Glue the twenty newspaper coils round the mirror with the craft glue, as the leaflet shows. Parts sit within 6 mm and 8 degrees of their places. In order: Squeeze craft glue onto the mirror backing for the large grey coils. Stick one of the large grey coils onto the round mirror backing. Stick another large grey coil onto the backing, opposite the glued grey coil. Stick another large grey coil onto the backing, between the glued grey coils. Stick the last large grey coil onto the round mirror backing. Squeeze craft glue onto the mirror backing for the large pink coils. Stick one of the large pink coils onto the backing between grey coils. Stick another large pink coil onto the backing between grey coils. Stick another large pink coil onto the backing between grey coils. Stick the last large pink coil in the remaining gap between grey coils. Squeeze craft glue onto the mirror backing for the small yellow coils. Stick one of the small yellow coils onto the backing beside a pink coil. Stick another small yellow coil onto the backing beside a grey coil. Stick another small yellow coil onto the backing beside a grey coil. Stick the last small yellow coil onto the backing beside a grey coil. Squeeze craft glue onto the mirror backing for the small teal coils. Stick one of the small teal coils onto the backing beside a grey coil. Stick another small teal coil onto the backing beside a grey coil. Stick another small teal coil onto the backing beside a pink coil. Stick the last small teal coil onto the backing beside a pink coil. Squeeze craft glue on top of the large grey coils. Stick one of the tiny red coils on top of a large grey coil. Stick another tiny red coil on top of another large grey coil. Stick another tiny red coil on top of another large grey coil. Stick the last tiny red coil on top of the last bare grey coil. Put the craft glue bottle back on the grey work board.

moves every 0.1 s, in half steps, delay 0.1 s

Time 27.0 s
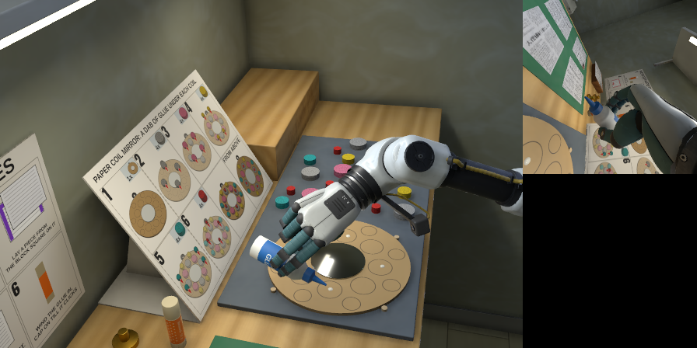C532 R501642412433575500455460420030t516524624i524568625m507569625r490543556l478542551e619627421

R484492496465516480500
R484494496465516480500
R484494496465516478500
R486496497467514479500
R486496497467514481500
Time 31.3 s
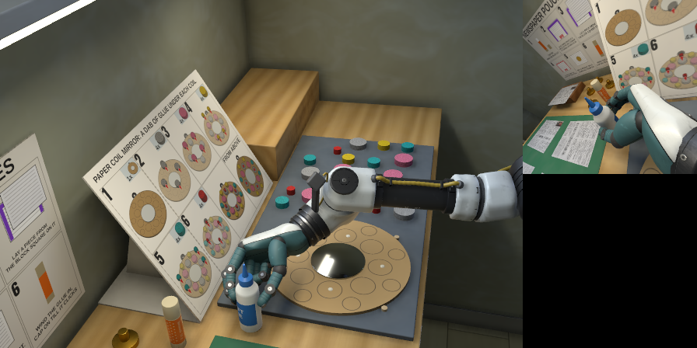C532 R486654408471542414406503533030t515524624i524568625m506570625r490543556l478542551e601622422

hold
Rt502515496i499492498m500493498
Rt500505499i500497499m500498499
Rt500499500i500501500m500501500
Rt500497500i500503500m500503500
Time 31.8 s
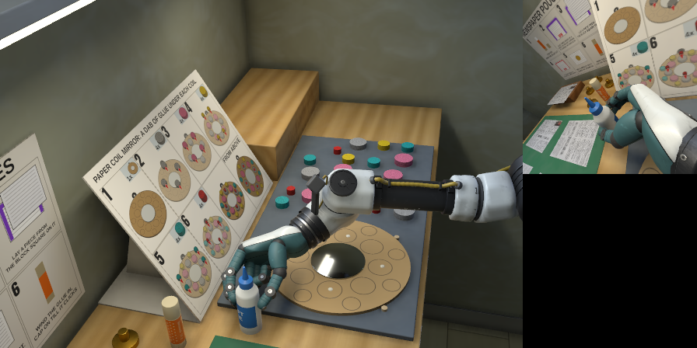C532 R486655408471542414406503533032t515523624i524569625m507570625r490543556l478542551e600622422

Rt500496500i500505500m500505500
Rt500484500i500519500m500516500r500498503l500500503
Rt500484500i500517500m500515500r500497504l500499503
Rt500489500r500499505l501498506
Rr500499503l500499503
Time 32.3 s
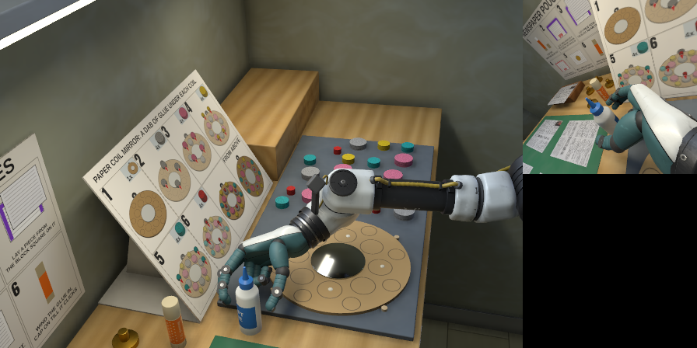C532 R486655408471542414406503533066t515507624i524587626m507587625r490541560l478540555e600622422

Rl500500503
Rr500500502l500500502
Rr500500502
Rr500500502
Rr500500502l500500501
Rr500500502
Rr500500502
R504494506l501499501
R508490518
